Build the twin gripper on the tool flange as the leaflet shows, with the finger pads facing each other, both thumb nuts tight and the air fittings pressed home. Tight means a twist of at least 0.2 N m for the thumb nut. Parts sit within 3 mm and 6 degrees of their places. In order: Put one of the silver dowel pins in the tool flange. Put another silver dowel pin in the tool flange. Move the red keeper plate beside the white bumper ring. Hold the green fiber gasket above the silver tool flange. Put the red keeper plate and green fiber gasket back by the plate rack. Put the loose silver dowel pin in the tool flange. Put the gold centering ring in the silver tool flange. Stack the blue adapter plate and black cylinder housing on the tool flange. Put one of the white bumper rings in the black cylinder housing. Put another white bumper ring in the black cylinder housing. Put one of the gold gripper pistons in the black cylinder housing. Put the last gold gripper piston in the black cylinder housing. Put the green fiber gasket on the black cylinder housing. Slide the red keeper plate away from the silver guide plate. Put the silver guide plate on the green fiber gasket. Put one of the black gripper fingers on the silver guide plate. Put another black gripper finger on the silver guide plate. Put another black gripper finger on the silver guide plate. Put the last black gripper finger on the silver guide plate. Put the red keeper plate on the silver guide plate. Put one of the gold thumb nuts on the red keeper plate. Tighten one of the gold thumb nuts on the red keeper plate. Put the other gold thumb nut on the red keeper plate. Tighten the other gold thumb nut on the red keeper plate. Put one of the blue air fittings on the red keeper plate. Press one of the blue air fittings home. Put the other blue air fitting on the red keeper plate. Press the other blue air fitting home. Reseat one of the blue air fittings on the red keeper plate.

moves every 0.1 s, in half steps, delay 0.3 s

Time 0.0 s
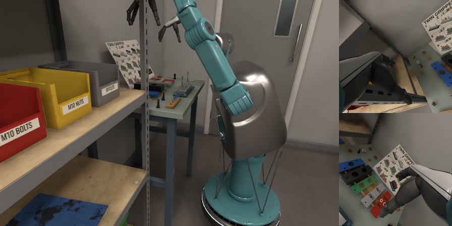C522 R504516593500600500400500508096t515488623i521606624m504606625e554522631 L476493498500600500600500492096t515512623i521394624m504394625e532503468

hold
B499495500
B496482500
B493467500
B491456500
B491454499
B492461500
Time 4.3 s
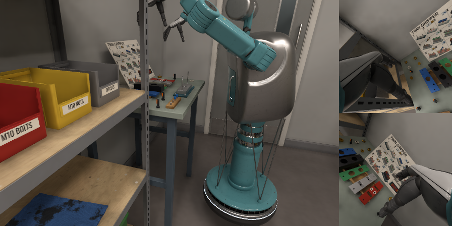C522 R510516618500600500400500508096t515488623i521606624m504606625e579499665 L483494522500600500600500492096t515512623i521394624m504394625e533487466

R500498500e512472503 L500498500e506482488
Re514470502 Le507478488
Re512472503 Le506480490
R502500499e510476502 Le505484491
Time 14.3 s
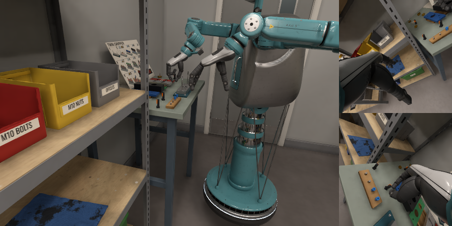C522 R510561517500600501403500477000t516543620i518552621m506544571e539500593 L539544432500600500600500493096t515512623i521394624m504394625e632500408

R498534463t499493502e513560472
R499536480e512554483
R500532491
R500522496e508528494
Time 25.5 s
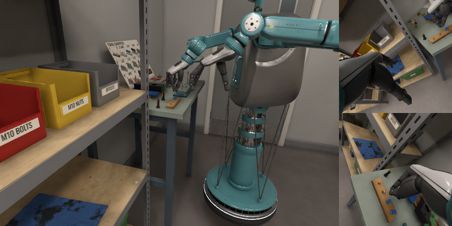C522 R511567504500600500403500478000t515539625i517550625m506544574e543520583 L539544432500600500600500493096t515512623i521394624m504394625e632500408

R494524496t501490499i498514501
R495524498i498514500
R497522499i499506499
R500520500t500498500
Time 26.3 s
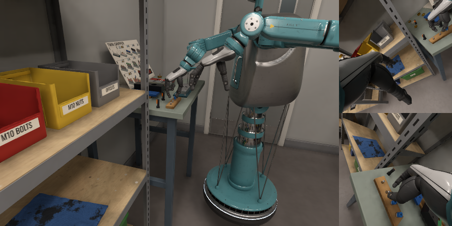C522 R509575503500600500403500477009t515530624i515564625m507544574e545525581 L539544432500600500600500493096t515512623i521394624m504394625e632500408

R500510500
R500508500
R500506500
R500504500
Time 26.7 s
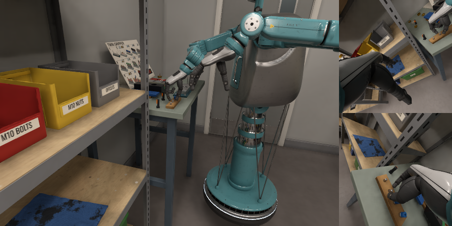C522 R509578503500600500403500478009t515529624i515564625m507544574e546526581 L539544432500600500600500493096t515512623i521394624m504394625e632500408

hold
hold
hold
Rt500505500i501496500
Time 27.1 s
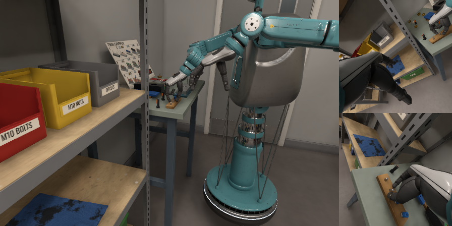C522 R509580503500600500403500477009t515529624i515564625m507544574e546527581 L539544432500600500600500493096t515512623i521394624m504394625e632500408

hold
Ri501496500
Rt500504500i500496500
Rt500504500i500496500
Ri500496500
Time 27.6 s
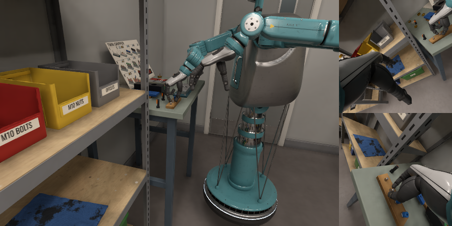C522 R509580503500600500403500478003t515534624i516560625m507544574e546527581 L539544432500600500600500493096t515512623i521394624m504394625e632500408

Rt500504500i501495500
Rt500501499i500498499
Rt500506498i501494498m500500498
Rt501510496i502490496m500500497
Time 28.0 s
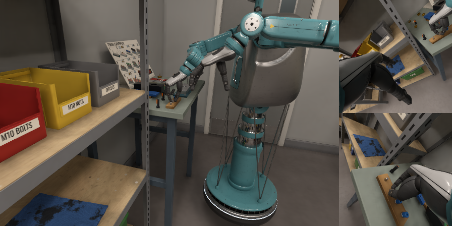C522 R509580503500600500403500478000t515536624i516557626m507544574e546527581 L539544432500600500600500493096t515512623i521394624m504394625e632500408

Rt501511496i502489496
Rm500500497
Rt500506499i500493498m500500497
Rt500504499i500495498m500500497
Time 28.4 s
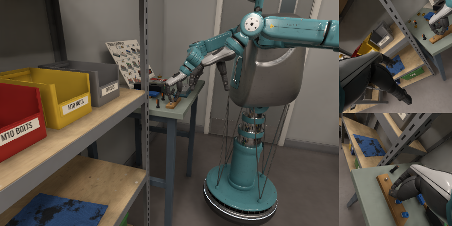C522 R509580503500600500403500478000t516538624i517556625m507544572e546527581 L539544432500600500600500493096t515512623i521394624m504394625e632500408

Rt500504499m500500497
R500498500m500500497
R500494500m500500497
R500492500e496490500
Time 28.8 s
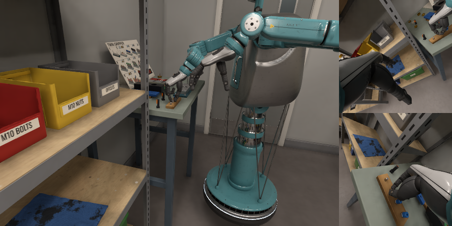C522 R509580503500600500403500478000t515538624i516556625m507544569e546527581 L539544432500600500600500493096t515512623i521394624m504394625e632500408

R500492500
R500492500
R500492500
R500492500
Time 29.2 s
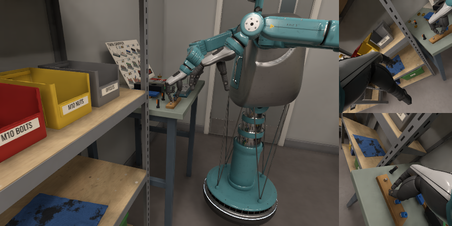C522 R509579503500600500403500478000t515537624i516555625m507544566e545526581 L539544432500600500600500493096t515512623i521394624m504394625e632500408

R500492500
R500488500
R500482500
R500476500
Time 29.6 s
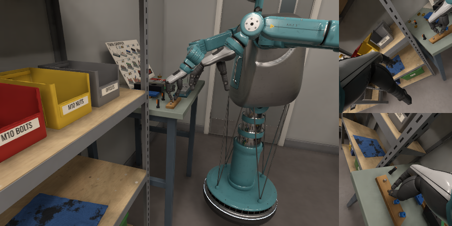C522 R509577503500600500403500478000t515537624i516555625m507544565e545525581 L539544432500600500600500493096t515512623i521394624m504394625e632500408

R500474500
R500472500
R500470500
R500478500
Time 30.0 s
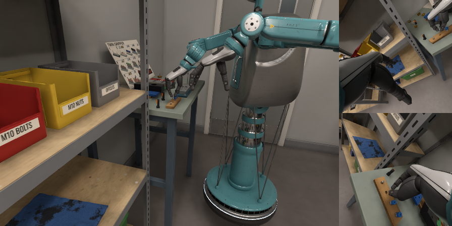C522 R509572503500600500403500477000t515537624i516555625m507544565e544523582 L539544432500600500600500493096t515512623i521394624m504394625e632500408

R500490500
hold
hold
R503488512500506500500
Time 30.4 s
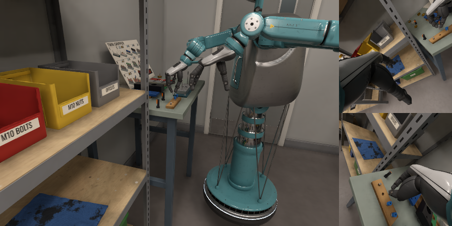C522 R509567503500600500403500478000t515537624i516555625m507544565e544521582 L539544432500600500600500493096t515512623i521394624m504394625e632500408

R508476525500512500500
R513464540500518500500e489474528
R517454549500522500500e485456534
R520454555500524500500t502506498e486452536
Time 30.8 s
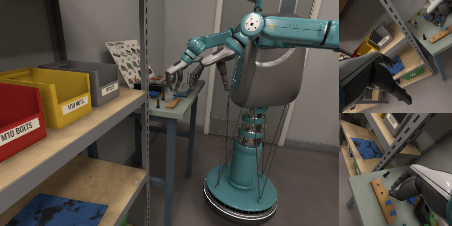C522 R510565505500600500402500480000t515537624i516555625m507544565e543521582 L539544431500600500600500493096t515512623i521394624m504394625e632500408

R522460556502524499500t502507498i501494498m500501499e488450535
R523472558502526499500t502508498i501493498m500501498e490446534
R522482560502528499500t500507498i501493498e494460534
R522486560502528499500t500507497i501492497e498474532
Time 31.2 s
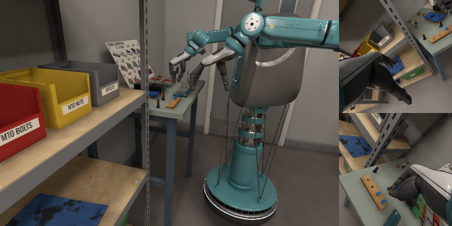C522 R514555517499600500400499499000t516540623i517553624m507544565e540511591 L539544432500600500600500493096t515512623i521394624m504394625e632500408

R522488560499528498500t499500501i500500501m499499510e498466532
R522488560499528498500t499501501i500499501e500452533
R522488560502528499500e503446530
R523492558502528499500t499500500i500499500m500500503e505444524
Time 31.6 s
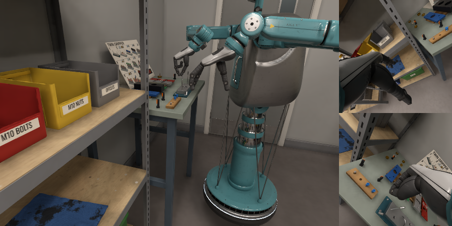C522 R519552530499600499402499519000t516541623i517552624m507544565e539503599 L539544432500600500600500493096t515512623i521394624m504394625e632500408

R522500554502528499500t500506498i501493498m501500500e506450522
R517506549502528499500t501512496i502488496m501500497e507460514
R517514545501526497500t501514495i502486494m500500497e505474511 Le500506500
R517524536501524497500m500500497
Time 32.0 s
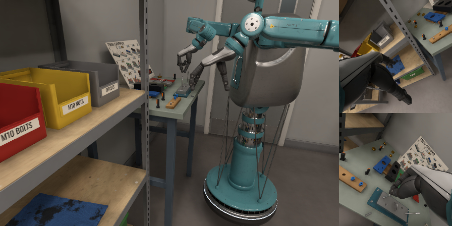C522 R524550541499600500407499537000t515540624i516553626m506544574e540494603 L539544432500600500600500493096t515512623i521394624m504394625e632500408

R513534527500518500500i502487495m500500497
R507546514500510500500m500500497
R503554505m500500497
R500554500m500500497e497526488
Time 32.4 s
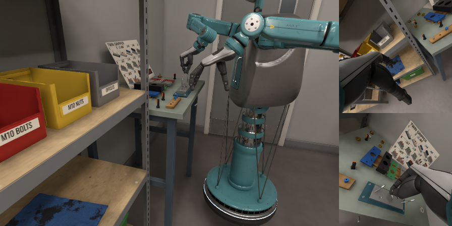C522 R527554550500600500415500553000t515542624i517551625m506544570e541489607 L539544432500600500600500493096t515512623i521394624m504394625e632501408

R501548497m500500497
R501536497m500500497
R499526498m500500497
R500518500m500501498
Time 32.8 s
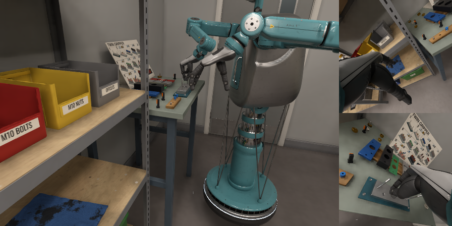C522 R528567551500600500417500556000t515542624i517551625m506544566e540496605 L539544432500600500600500493096t515512623i521394624m504394625e632501408

R500512500m500501498
R499506498
hold
R500500500
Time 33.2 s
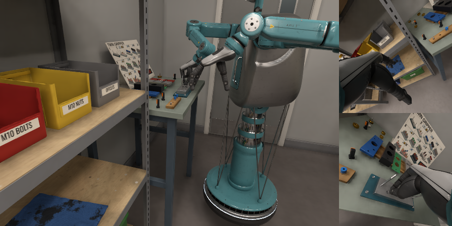C522 R528571551500600500417500556000t515542624i517551625m506544563e539499605 L539544432500600500600500493096t515512623i521394624m504394625e632501408

hold
hold
hold
hold
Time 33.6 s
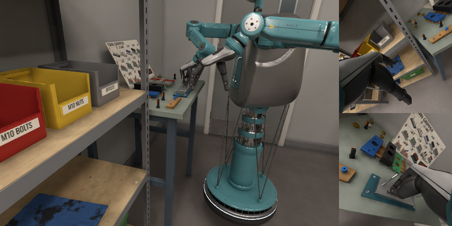C522 R528571551500600500417500556000t515542624i517551625m506545563e539499604 L539544432500600500600500493096t515512623i521394624m504394625e632501408

hold
hold
hold
hold
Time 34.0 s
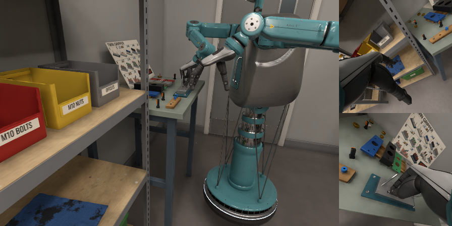C522 R528571551500600500417500556000t515542624i517551625m506545563e539499605 L539544432500600500600500493096t515512623i521394624m504394625e632501408

hold
hold
hold
hold
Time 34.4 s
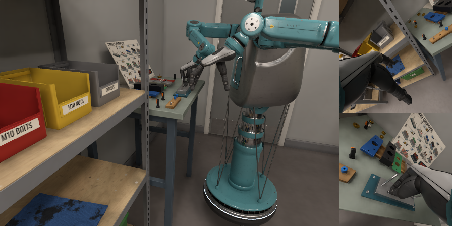C522 R528571551500600500417500556000t515542624i517551625m506545563e539499605 L539544432500600500600500493096t515512623i521394624m504394625e632501408

hold
hold
hold
hold
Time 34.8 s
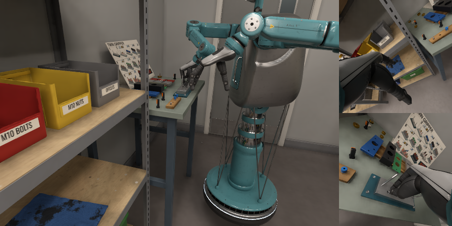C522 R528571551500600500417500556000t515542624i517551625m506545563e539499605 L539544432500600500600500493096t515512623i521394624m504394625e632501408

hold
hold
hold
hold
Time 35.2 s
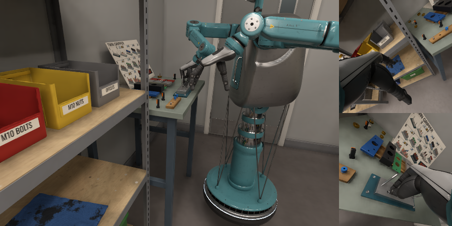C522 R528571551500600500417500556000t515542624i517551625m506545563e539499605 L539544432500600500600500493096t515512623i521394624m504394625e632501408

hold
hold
hold
R500488500
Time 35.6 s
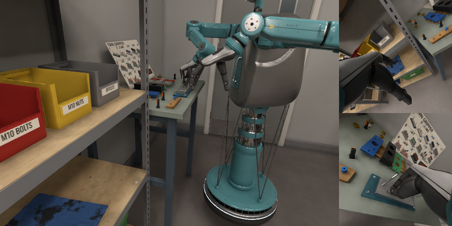C522 R528571551500600500417500556000t515542624i517551625m506545563e539499605 L539544432500600500600500493096t515512623i521394624m504394625e632501408

R501476502
R501462502
R500452500
R500448500e504464505
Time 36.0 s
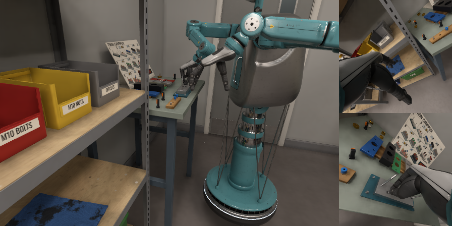C522 R528569551500600500417500556000t515542624i517551625m506545563e539499605 L539544432500600500600500493096t515512623i521394624m504394625e632501408

R500448500
R497452495500496500500
R494462487500492500500
R487476473502484499500
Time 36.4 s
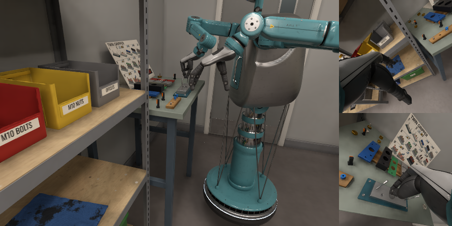C522 R528559551500600500417500556000t515542624i517551625m506545563e540493606 L539544432500600500600500493096t515512623i521394624m504394625e632501408

R482490458502476499500
R481496451500472500500
R481496451498472501500
R479496452498472501500
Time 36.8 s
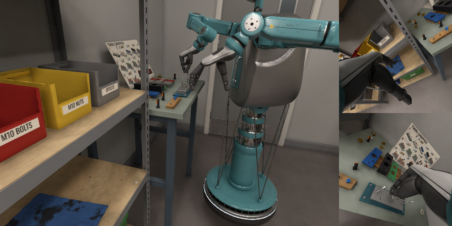C522 R525552546500600501411500546000t515542624i517551625m506545563e541488604 L539544432500600500600500493096t515512623i521394624m504394625e632501408

R478496450500472500500e500494478
R478500449500472500500
R478504444498474501500
R476512436498474501500e496532469
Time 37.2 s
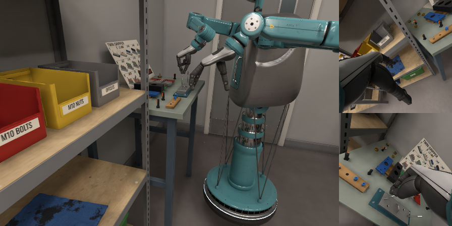C522 R522551536500600500404500528000t515542624i517551625m506545563e540488601 L539544432500600500600500493096t515512623i521394624m504394625e632501408

R474518428498472501500e495554462
R474524424498472501500e498566459
R473524424498472501500e503566454
R473524424498472501500e506562453
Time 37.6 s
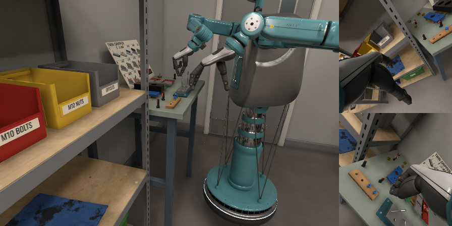C522 R516553523500600500400500508000t515542624i517551625m506545563e540490594 L539544432500600500600500493096t515512623i521394624m504394625e632501408

R473524426499474503500
R478520440499478503500
R485512459498484501500
R492506479
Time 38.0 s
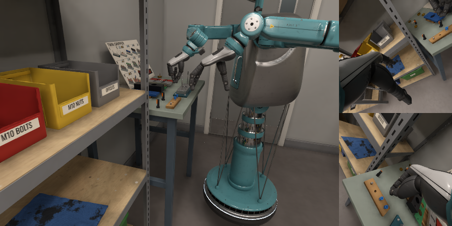C522 R511558506501600500401501487000t515542624i517551625m506545562e541504584 L539544432500600500600500493096t515512623i521394624m504394625e632500408

hold
hold
hold
R500500500500500500500
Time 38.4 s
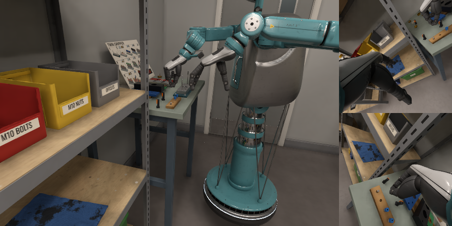C522 R508560499500600500402500478000t515542624i517551625m506545562e542507577 L539544432500600500600500493096t515512623i521394624m504394625e632501408

Ri502489496
Rt501506498i501498499m500499504
Rt500487503i500516503m499497521
Rt499467503i503536503m498515550
Rt500455501i504544500m499547556
Rt502463498i505539496m501564541
Rt501474497i505522496m502551516
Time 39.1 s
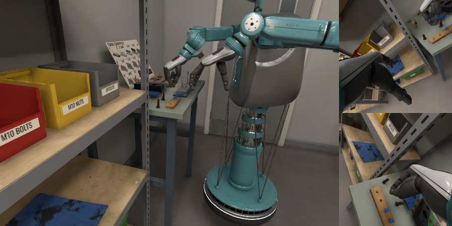C522 R508560499500600500402500478000t515538625i517559627m506541574e542507577 L539544432500600500600500493096t515512623i521394624m504394625e632501408

Rt500485497i504514497
hold
Rt500496499
R500502500t500505501i500497501m500498500
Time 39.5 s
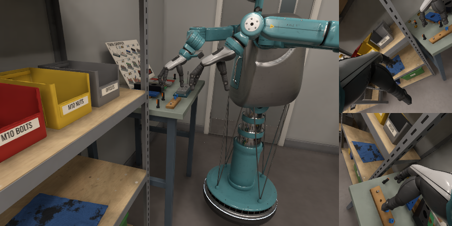C522 R508560499500600500402500478087t516497625i521599626m506599626e542507577 L539544432500600500600500493096t515512623i521394624m504394625e632501408

R499504498t500512501i500491500m500492499
R500506496t500512501i500488501m500489500
R501510493t500512500i500490500m500489500e504516494
R500514491t500511500i500490500m500488500
